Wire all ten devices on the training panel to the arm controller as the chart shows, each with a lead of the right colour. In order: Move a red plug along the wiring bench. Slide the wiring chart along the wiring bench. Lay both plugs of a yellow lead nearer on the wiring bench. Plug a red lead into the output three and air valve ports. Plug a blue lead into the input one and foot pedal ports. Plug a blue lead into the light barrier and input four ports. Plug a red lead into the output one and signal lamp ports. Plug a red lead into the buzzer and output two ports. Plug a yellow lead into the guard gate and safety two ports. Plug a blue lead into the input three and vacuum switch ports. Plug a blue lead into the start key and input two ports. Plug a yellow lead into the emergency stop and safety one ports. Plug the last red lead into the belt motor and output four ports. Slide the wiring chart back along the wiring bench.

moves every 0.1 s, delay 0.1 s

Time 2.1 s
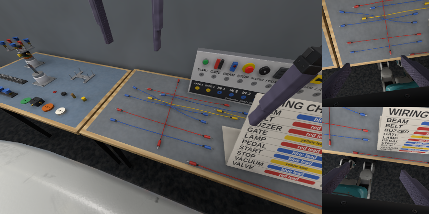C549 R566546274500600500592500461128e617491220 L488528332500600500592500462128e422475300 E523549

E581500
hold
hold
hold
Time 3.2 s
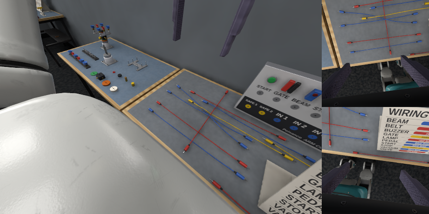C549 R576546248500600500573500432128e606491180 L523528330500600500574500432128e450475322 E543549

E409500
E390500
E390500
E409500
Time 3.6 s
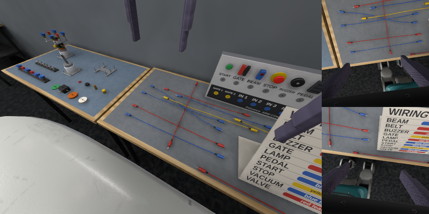C549 R567546272500600500591500459128e617491217 L491528333500600500591500459128e424475302 E524549

E443500
hold
hold
hold
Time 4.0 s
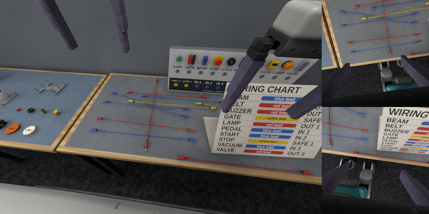C549 R552546290500600500599500489128e616491253 L461528325500600500599500489128e406475275 E506550

hold
hold
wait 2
Le496507507
Le493515513
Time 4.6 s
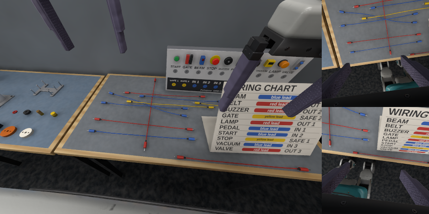C549 R551546291500600500599500490128e616491255 L460528325500600500600500490128e406475274 E506550

Le493518515
Le494518515
Le495518516
Le496518516
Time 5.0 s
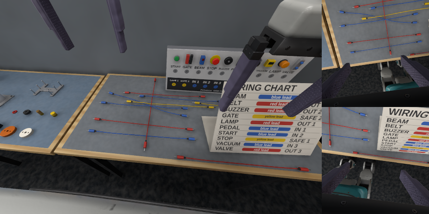C549 R551546291500600500599500490128e616491255 L460528325500600500600500490128e403482280 E506550

Le498518515
R501500500500501500460 L502503499500499500460e499518514
R504499501500503500460 L507511496499494500460e500515511
R507498503501505500460 L514520492498489500460
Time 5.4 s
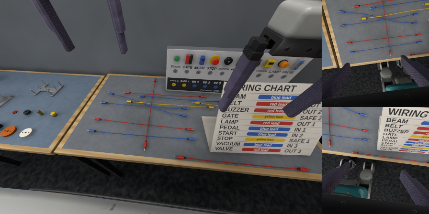C549 R551546291500600500599500489128e616491254 L460529324500600501600500492128e402490287 E506550

R509497504501507500500 L520528489498485499500
R511496505501509499460 L524533486498483499500
R512496506501510499460 L524535485497482499460
R513496505501510500460 L525536486497481499460
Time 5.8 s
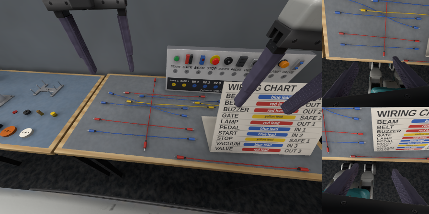C549 R556545293501600501597500477075e617492253 L469541319501600498599500515088e403494290 E506550

R513496505501510500466 L525536486497481499460
R513496505502510499500 L525535486497481498460e507503506
R513496506502509499500 L524535486498481498466
R513496505501509499500 L524535486498481498500
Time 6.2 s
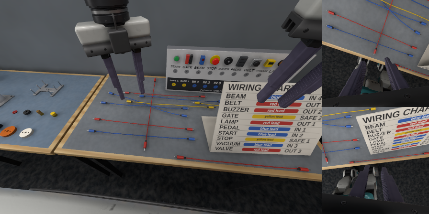C549 R561543295501600503593500463030e619493250 L480557313503600494590500543047e406496293 E506550

R513496505501510499500 L525535486498481498500
R512496506501510499500 L524535487498481498500
R513496506501510499500e501498494 L524535486498481498500
R513496505501510499500 L524535486498481498500
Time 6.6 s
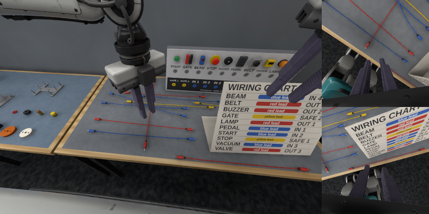C549 R567541298503600504586500449030e621493248 L491573307507599493574500567022e411498297 E506549

R513495505501510499500 L524534486498481497500e517504508
R513496506501510499500 L524534487499481497500
R512496506501510499500 L524535487499481497500
R513496505501510499500 L524535486499481497500
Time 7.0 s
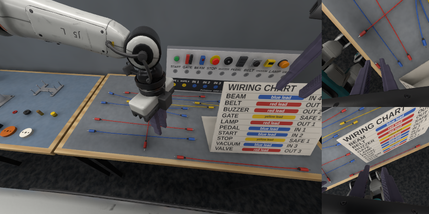C549 R573539300505600505577500437030e621493247 L501588301512599493552499585022e420501301 E506549

R513496505501510499500 L524535486499481497500
R512496505501510499500 L525535486499481497500
R511496505501508499500 L525536486499481497500
R509497504501507499500 L524536487499483498500e535509505
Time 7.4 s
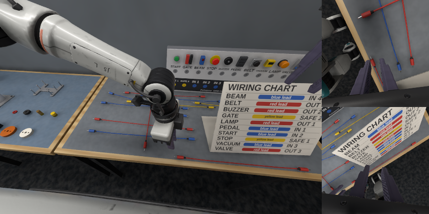C549 R578538302507600506567500426030e622493246 L512604295518598496526500597022e431505305 E506549

R506498503501505499500 L522533488499487498500
R504499502501503500500 L517526491500491498500
L508514495
hold
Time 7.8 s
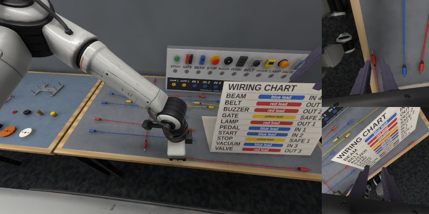C549 R581537303507600506562500422030e622493245 L520617290520598498509500600022e445509307 E506550

L500500500
hold
L500502500
L499510499
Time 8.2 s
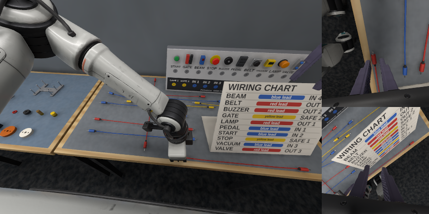C549 R581537303507600506562500422030e622493245 L521617290521598498508500600022e446510307 E506550

L498517498
L499517498
L500514500
L500507500
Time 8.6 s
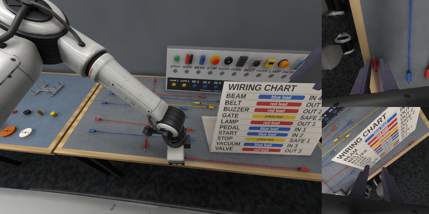C549 R580537303508600506562500422030e622493245 L520623290521598498509500600022e447513308 E506550

hold
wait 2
L500507500
hold
L500508500
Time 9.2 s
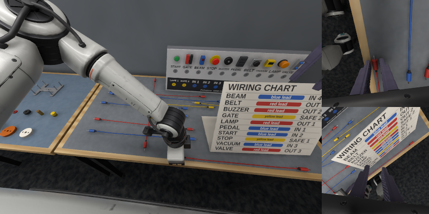C549 R581537304508599507562500422030e622494246 L520623290521598499509500600022e448514308 E506550

L500509500
L500510500
L500500501
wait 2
L500500499
hold
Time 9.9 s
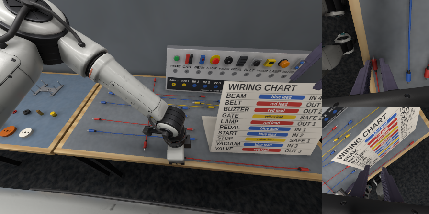C549 R580537303507600506562500422030e622493245 L520623290521598498509500600022e447513308 E506550

hold
L500506499500501500500
L500510498500502500478
L499511498
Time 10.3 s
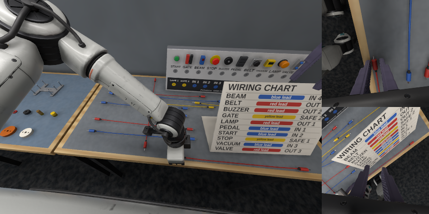C549 R580537304508599507562500422030e622493245 L520623290521598499509499600022e448514308 E506550

hold
hold
hold
hold
hold
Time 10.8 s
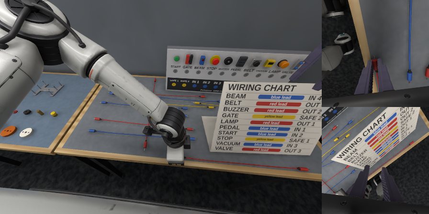C549 R581537304508599507562500422030e622493246 L520623290521598498510500599012e448514308 E506550

hold
L489496504500502500500
L477483510500504500500
L472481523500509499500
L471489533500513500500
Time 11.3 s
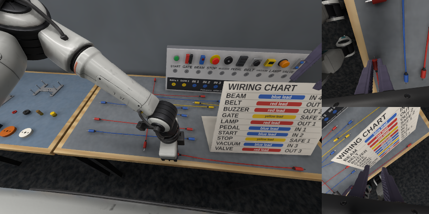C549 R580537303507600506562500422030e622493245 L512618294521598497517499598012e436510307 E506550

L471495539500515500500
L471496540500516500500
L470496539500516501500
L470497539500514501500
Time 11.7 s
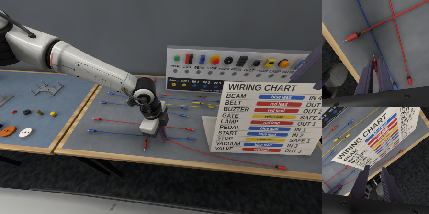C549 R580537303507600507562500422030e622493245 L501616309520598493537499593012e423514307 E506550

L470498539501510500500
L469499538501506500500
L467501537500500500500e483506495
L466503536500495500500e485505495
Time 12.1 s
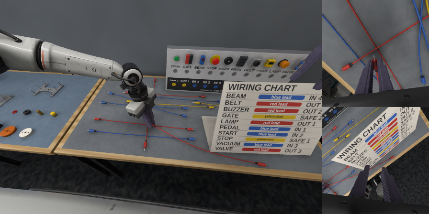C549 R580537303507600506562500422030e622493245 L485615328519598490547500588012e411519304 E506550

L470506531501494501500
L477510524501494501500
L487515514
L494519506
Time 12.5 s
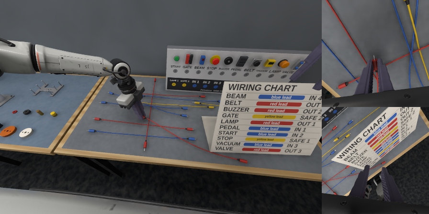C549 R580537303507600506562500422030e622493245 L475619338519598492540500592012e407521303 E506549

L498513502
hold
hold
hold
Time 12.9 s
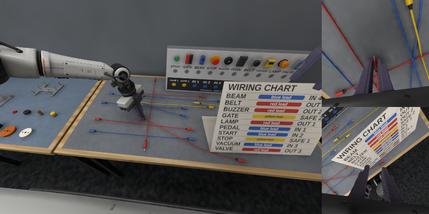C549 R580537303507600506562500422030e622493245 L475623339519598492540499592012e408524303 E506550

hold
hold
hold
hold
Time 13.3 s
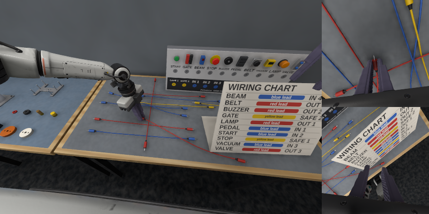C549 R580537303508600506562500422030e622493245 L475623339519598492540499592012e408524303 E506550

hold
hold
hold
hold
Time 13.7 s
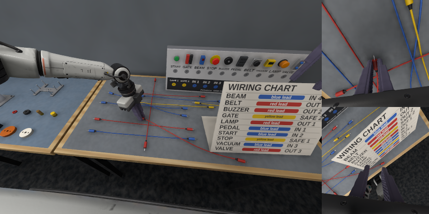C549 R580537303508600506562500422030e622493245 L475623339519598492540499592012e408524303 E506550

hold
hold
hold
hold
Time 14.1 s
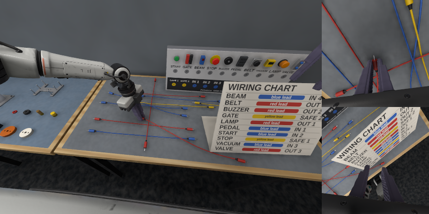C549 R580537303508600506562500422030e622493245 L475623339519598492540499592012e408524303 E506550

hold
hold
hold
hold
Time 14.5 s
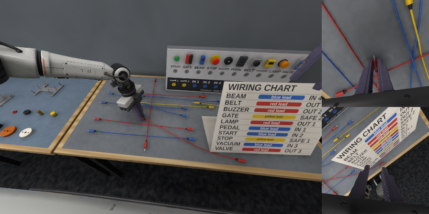C549 R580537303508600506562500422030e622493245 L475623339519598492540499592012e408524303 E506550

hold
hold
hold
hold
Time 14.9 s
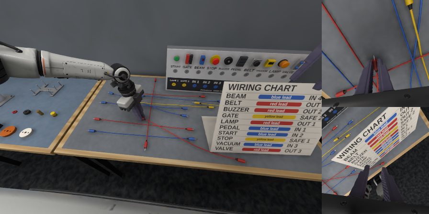C549 R580537303508600506562500422030e622493245 L475623339519598492540499592012e408524303 E506550

hold
hold
hold
hold
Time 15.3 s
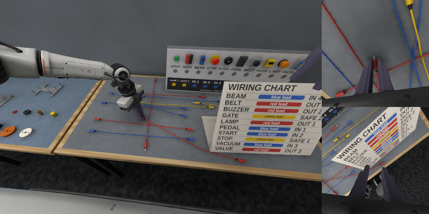C549 R580537303508600506562500422030e622493245 L475623339519598492540499592012e408524303 E506550

hold
hold
hold
hold
